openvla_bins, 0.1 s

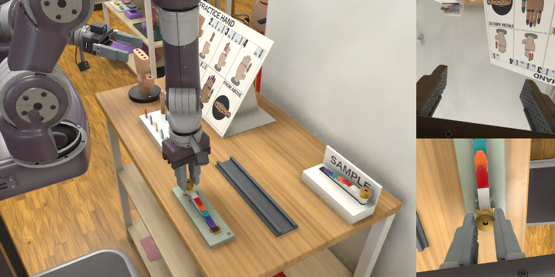R -46 97 907, 1 80 60, -83 34 -44, 24. L -212 -247 1081, 96 28 -6, 21 -55 81, 94. Base. Camera 668, 0 -81 -59

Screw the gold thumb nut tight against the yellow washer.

128 128 128 128 136 134 38 128 128 128 128 128 128 255 128 128 128
